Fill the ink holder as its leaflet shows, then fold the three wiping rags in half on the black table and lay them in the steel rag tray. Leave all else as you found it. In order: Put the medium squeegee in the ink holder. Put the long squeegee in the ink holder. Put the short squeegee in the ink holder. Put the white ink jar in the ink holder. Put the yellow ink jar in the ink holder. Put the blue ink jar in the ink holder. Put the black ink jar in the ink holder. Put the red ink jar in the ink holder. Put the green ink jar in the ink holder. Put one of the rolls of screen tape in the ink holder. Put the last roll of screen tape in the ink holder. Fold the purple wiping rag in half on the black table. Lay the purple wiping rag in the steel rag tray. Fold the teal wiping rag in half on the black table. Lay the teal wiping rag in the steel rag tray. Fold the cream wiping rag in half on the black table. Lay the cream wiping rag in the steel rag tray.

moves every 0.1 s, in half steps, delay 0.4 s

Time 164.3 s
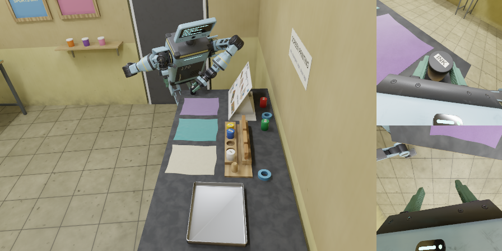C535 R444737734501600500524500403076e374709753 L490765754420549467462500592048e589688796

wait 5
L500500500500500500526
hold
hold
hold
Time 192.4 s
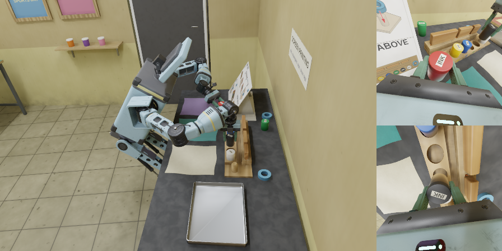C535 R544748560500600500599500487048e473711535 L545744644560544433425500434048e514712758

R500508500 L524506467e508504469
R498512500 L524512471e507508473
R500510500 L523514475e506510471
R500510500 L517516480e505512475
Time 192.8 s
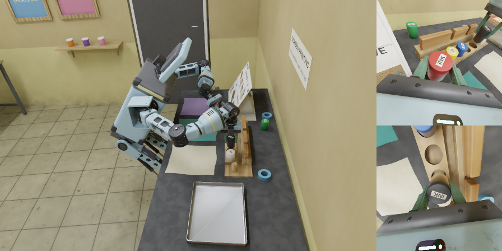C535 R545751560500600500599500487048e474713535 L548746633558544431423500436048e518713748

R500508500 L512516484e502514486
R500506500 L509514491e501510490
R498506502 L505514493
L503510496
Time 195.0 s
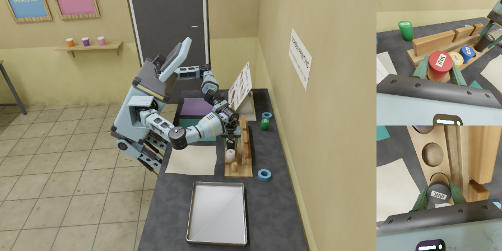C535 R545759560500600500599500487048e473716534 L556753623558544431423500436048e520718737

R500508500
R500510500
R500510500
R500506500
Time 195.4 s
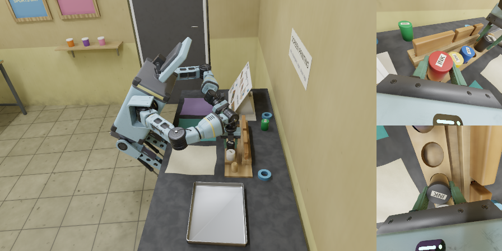C535 R545761560500600500599500487048e472717534 L556753623558544431423500436048e520718737

R500504500
R498504500
R500504500
R500506500
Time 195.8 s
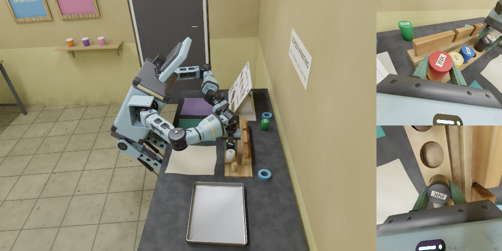C535 R545763560500600500599500487048e472718534 L556753623558544431423500436048e520718737

R500500500
hold
hold
hold
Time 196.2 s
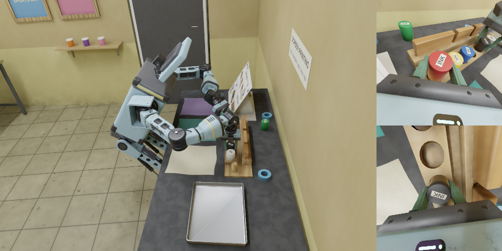C535 R545764560500600500599500487048e472718534 L555753623558544431423500436048e520718737

hold
hold
R500500500500500500520
hold
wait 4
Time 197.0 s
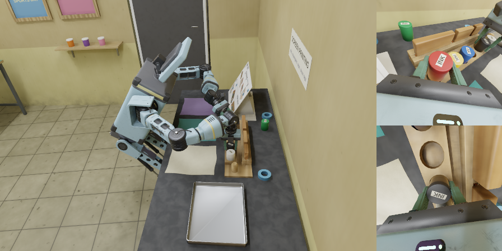C535 R545764560500600500599500487048e472718534 L556753623558544431423500436048e520718737

L500502500
L500506500
L502510500
L502510500
L502510500
L500508498
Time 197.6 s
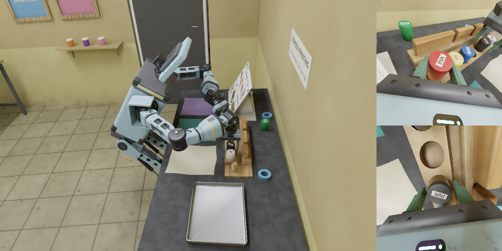C535 R545764560500600500599500487068e472718534 L556753623558544431423500436048e520718737

L500508498
L500508500
L500508502
L500506502
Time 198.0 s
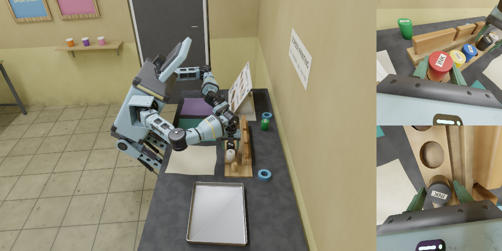C535 R545764560500600500599500487068e472718534 L556756623558544431423500436048e520720737

L500506500
L500508500
L500508500
L500508500
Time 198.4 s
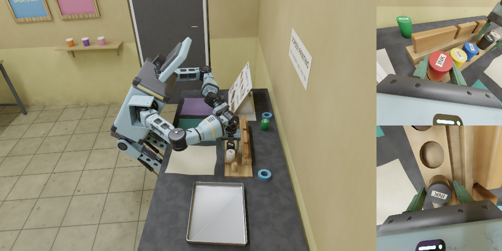C535 R545764560500600500599500487068e472718534 L556757623558544431423500436048e520722737

L500510498
L500510498
L500508500
L500506500
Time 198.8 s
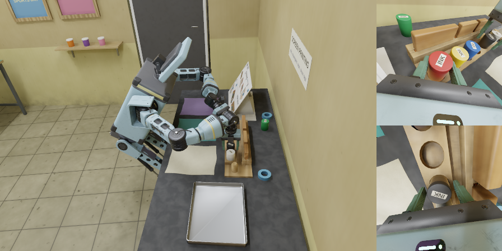C535 R545764560500600500599500487068e472718534 L556759623558544431423500436048e520723737

L500506500e500500500
L500506500e500498500
L500506500
L500508500
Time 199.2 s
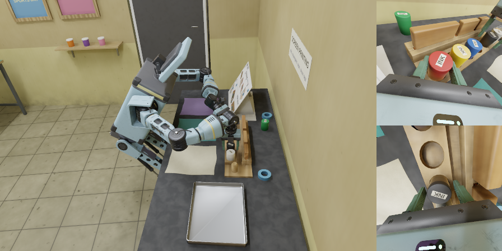C535 R545764560500600500599500487068e472718534 L556761623558544431423500436048e520725737

L500500500
hold
hold
hold
hold
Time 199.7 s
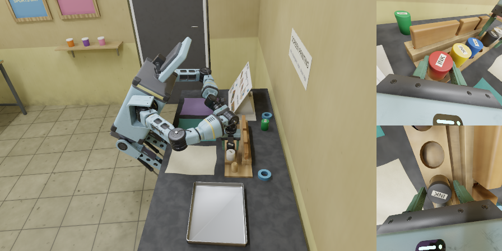C535 R544764560500600500599500487068e472718534 L556762623558543431423500436048e520725737

hold
L500500500500500500515
L500500500500500500512
hold
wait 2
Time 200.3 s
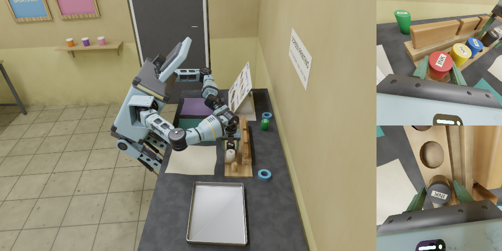C535 R545764560500600500599500487068e472718534 L556762623558544431423500436048e520725737

hold
R500498500 L499498504
R500494500 L495496509
R500490500 L488492514
R500488500 L483488520
R500484500 L481486525
R500482500 L478484529
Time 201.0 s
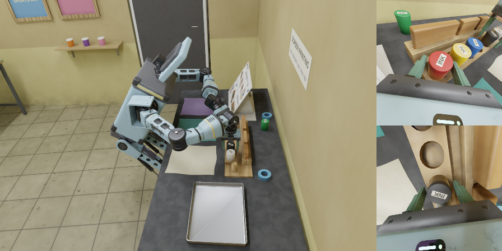C535 R545764560500600500599500487068e472718534 L556762623558544431423500436060e520725737

R500480500 L474484532504502501500
R500478500 L476484533508506503500e496460529
R500478500 L480486533514508502500
R500478500 L482488533519512504500
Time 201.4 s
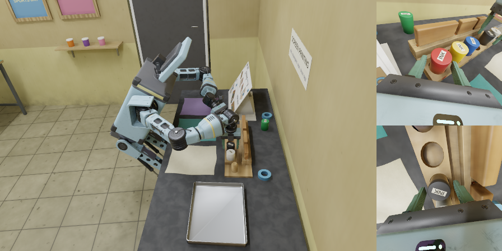C535 R545762560500600500599500487068e472717534 L553760627558544431423500436060e519724742

R500480500 L486492534525514505500
R500480500 L489494536529516504500
R500478500e500496502 L489494536531518504500e487416508
R500478500e502486502 L489494538531518506500e484416502
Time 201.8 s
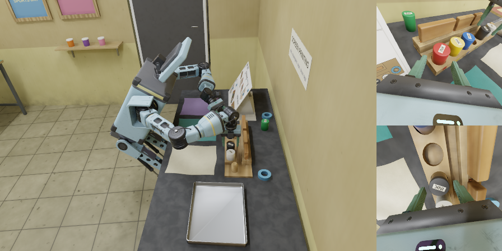C535 R545756560500600500599500487068e473715535 L547756635555549432421503439060e518717748

R500480500 L491492538531518506500e482422498
R500480500 L491492538531518506500
R500478502 L491490536531518504500
R500480500500502500500 L491492536531518504500
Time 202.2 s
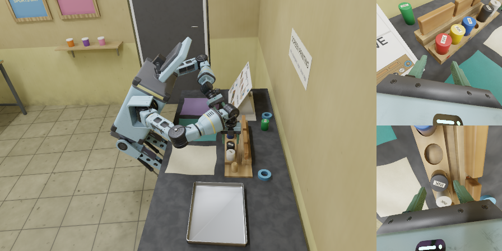C535 R545752560500600500599500487068e473714535 L544754642545564437414512450060e516701752

R500484498500504500500 L493492537531518506500
R502488498502506500500 L493492539531518506500
R503490496502508500500 L493492539531518506500
R505492491502512498500 L493490539531518504500
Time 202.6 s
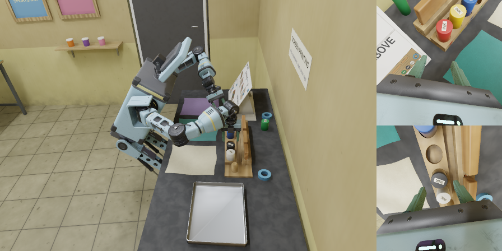C535 R545747560500600500599500487068e474711536 L542752651535578449408519466060e512686752

R507496491502514498500 L491490538531518504500e500498498
R507498491502514498505 L491490540531518506500
R507496491502514498500 L491492541531518506500
R505496489502516500497 L491490541531518504500
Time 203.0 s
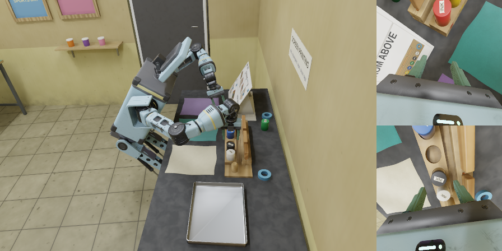C535 R545744559500600501598500483068e474710536 L541751659526590464404521484060e509681752

R505498489502516500500 L491488541533516504500e501494490
R507498491502514498500 L491488541533516506500e506504487
R507498489502514498500 L493488539531518506500
R507498489502516498500 L493488539531518504500
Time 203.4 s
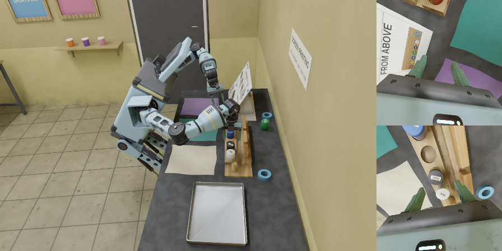C535 R546743557502600503596499472073e474710536 L539748668518597483402519503060e509679751

R505498489502516498500 L493488539531518504500e503498490
R505496489502514498500 L493488539529518504500e505508495
R507498489502514500504 L493490539525520505500e502506502
R507498491504514499500 L491488538519522506500e495496509
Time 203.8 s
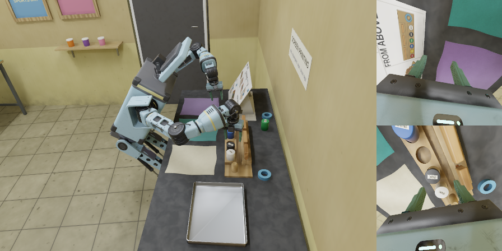C535 R548742555504600504592498461070e474710536 L537746677514599504403513520060e509679749

R505498491504514497500 L491488538513526506500
R505498491502516498500 L489490536507528507500
R507496493502516498500 L486492534503530506500
R509496493502514498500 L488490534499534506500
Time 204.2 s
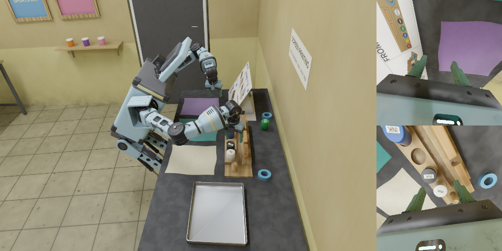C535 R549742553505600505588498452070e474710536 L535744685513597522406505534060e510679748

R507498489502514498503 L488490534495534509500
R507498489502516498500 L486492534495534509500
R507498489502516500500 L486494534495534509500
R507496491502514500497 L486492532495534509500e474508548
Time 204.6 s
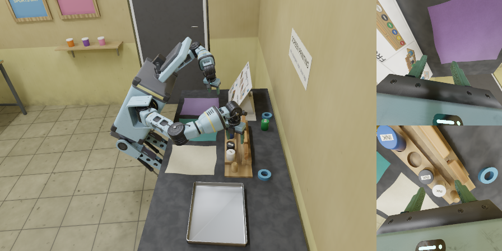C535 R550742551507600506581498442074e474710535 L533741693514595527415497552060e507678754

R505496491502514498500 L484492532495532511500
R505498489502516498500 L484490534495532511500
R507498489502516498500 L484492534495534509500
R507496491502514498500 L484492534495534509500
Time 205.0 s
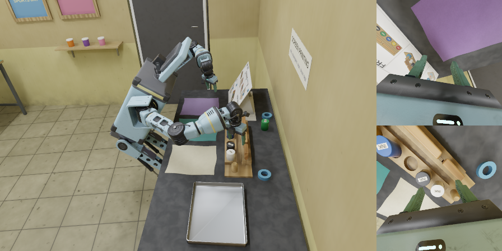C535 R552741548509599507573498431077e474710536 L530739702514597519435495575060e503681766

R507496491502514500500 L484492534495534509500
R507498491502516500500 L484490534495534509500
R507498491502516498500 L484490534495534509500
R505498489502514498505 L484492534497534508500
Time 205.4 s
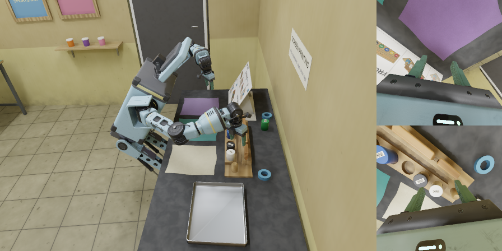C535 R553740546511599507564498423074e474709536 L526737709511599512457494590060e497685776

R505498489502514498500 L486492532497532508500e471510528
R505498489502514498497 L486492532495530509500
R505498491502512498500 L490492528497526506500
R503498494502510500500 L491494523497522506500
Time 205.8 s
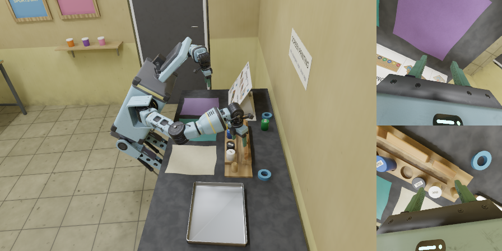C535 R555739544513599507555499416074e474709536 L523735717507600505482496598060e490689785

R503500496502506500500e500492500 L494496517499514504500
R502500498500504500500 L497498510500508502500
R500500498500502500500
hold
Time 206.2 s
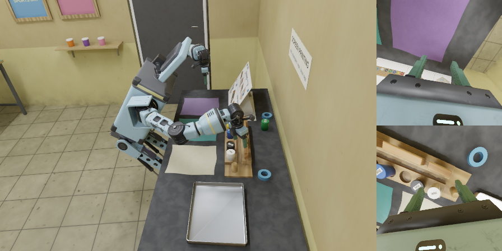C535 R556739542516599507546499411076e474709536 L520733724502600501505499600060e484692791

L500500500500500500500
hold
B500500501
B502501509
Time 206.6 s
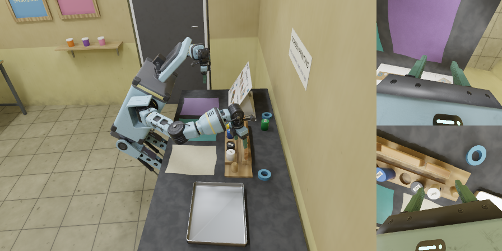C535 R556739541516598507543500410076e474708536 L519732726500600500513500599060e483693792

B506503524
R502500502 B510505540
B513507553
B515509561
B516509565
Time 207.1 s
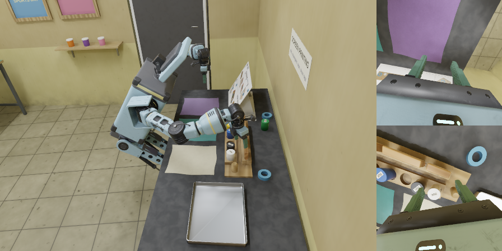C535 R557739543516598508544500410076e475708536 L518732727500600500512499599060e482693793

B516509565
B515508560
B512506550
B509504536
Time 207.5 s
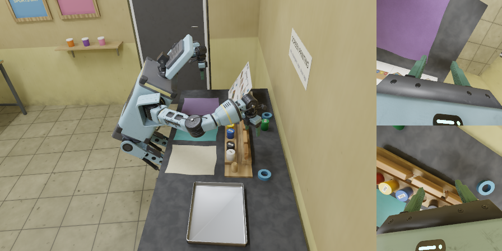C535 R580739569514598510557500418076e500708550 L513732746500600501497499600060e467693805

B505503520
hold
hold
hold
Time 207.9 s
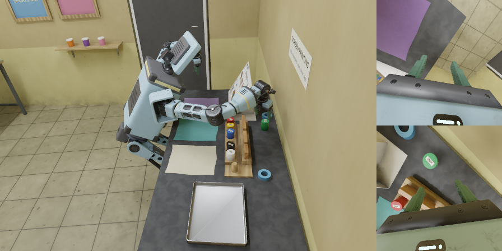C535 R600739602512599512570500428076e526708572 L505733765500600500481500598060e447694816

hold
hold
hold
hold
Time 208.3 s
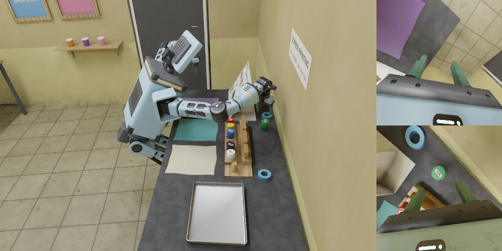C535 R605739612512599513573500432076e531708576 L502733770500600500476500597060e443694818

hold
E494500
E473498
E441497
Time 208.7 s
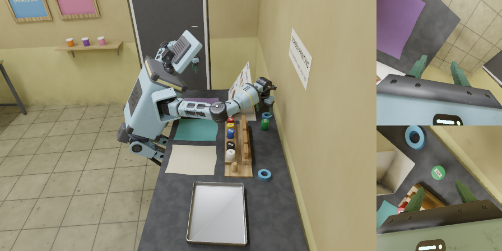C535 R605739612512598513573500432076e531708576 L502733770500600500476500597060e443693818

E407495
E383493
E373492
E379493
E401494
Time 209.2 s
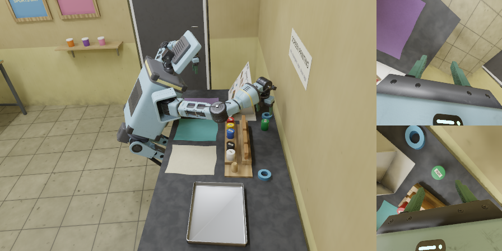C535 R605739612512598513573500432076e531708576 L502732770500600500476500597060e443693818

E435496
hold
hold
hold
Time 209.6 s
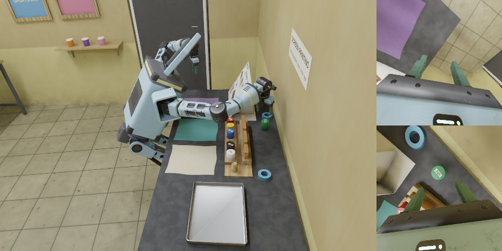C535 R605739612512598513573500432076e531708576 L502732770500600500476500597060e443693818

hold
hold
hold
R501504502
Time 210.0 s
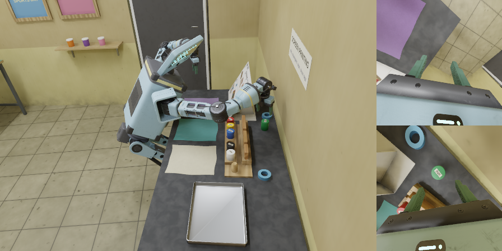C535 R605739612512598513573500432076e531708576 L502732770500600500476500597060e443693818

R502510503
R505520507
R508528509
R511534509
R511536509
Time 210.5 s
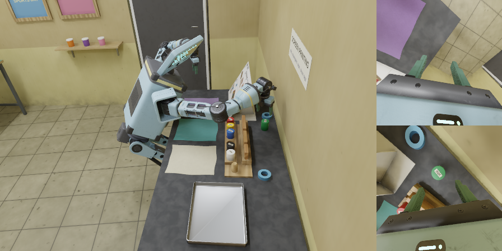C535 R605739612512598513573500432076e531708576 L502732770500600500476500597060e443693818

R510540510
R509540513
R508538512
R505534507
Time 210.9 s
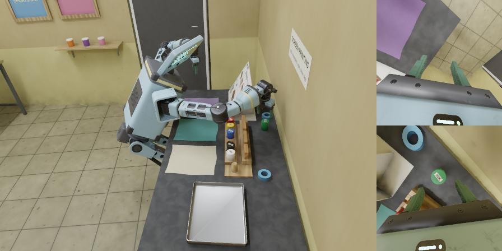C535 R607746614512598513573500432076e532711578 L502732770500600500476500597060e443693818

R502532503
R501532502
R501530502
R500530500
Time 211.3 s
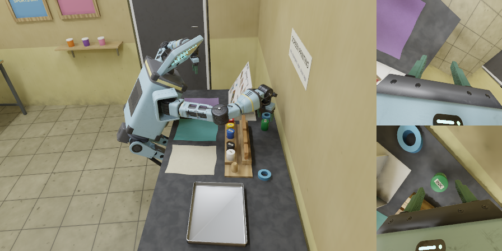C535 R609754617512598513573500432076e533715580 L502732770500600500476500597060e443693818

R501526502
R501522502
R501516502
R500510500
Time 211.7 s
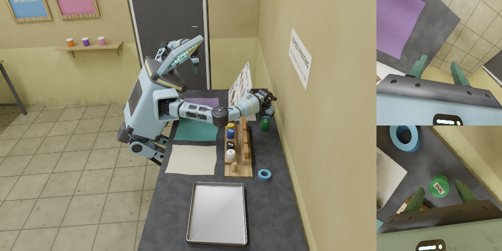C535 R609761617512598513573500432076e532718580 L502732770500600500476500597060e443693818

R500506500
hold
hold
hold
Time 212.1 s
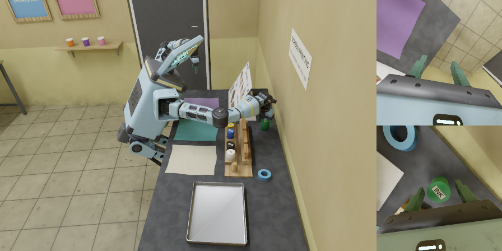C535 R609766617512598513573500432076e532720580 L502732770500600500476500597060e443693818

R500500500500500500460
R500500500500500500460
R500500500500500500460
R500500500500500500460
R500500500500500500490
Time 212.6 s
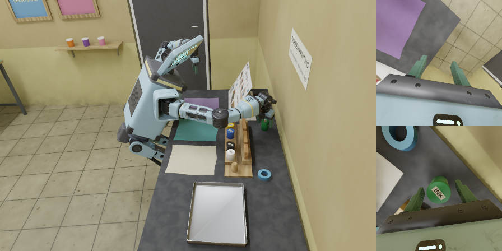C535 R609766617512598513573500432076e532721580 L502732770500600500476500597060e443693818

R500500500500500500490
R500500500500500500490
hold
hold
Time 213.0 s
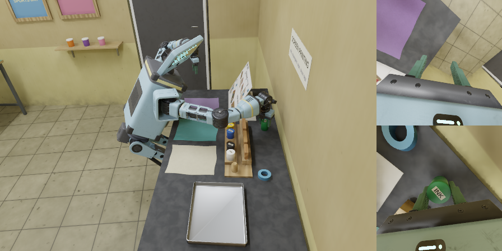C535 R609766617512598513573500432047e532721580 L502732770500600500476500597060e443693818

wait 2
R500494500
R501488497e498488497
R501478497
R499470496
R498460494
R500450493
R500444493
R499444496
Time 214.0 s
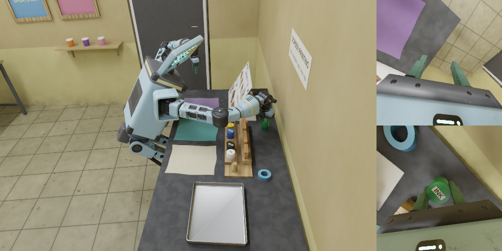C535 R609764617512598513573500432047e532719579 L502732770500600500476500597060e443693818

R499444496
R497444495
R494448492
R492452488500498500500
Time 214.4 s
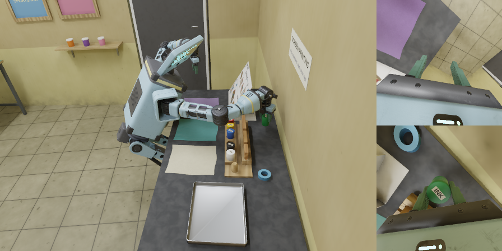C535 R609755615512598513573500432047e532715580 L502732770500600501476500597060e443693818

R481460484500494500500e486480480
R468468478500490500500
R452480469500486500500
R442490465500484500500
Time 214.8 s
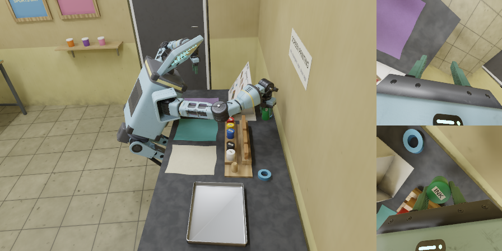C535 R608742614512598513573500432047e533710580 L502732770500600500476500597060e443693818

R434496460500482500500
R430500458501480502500
R428502455501478502500
R428502455501478502500
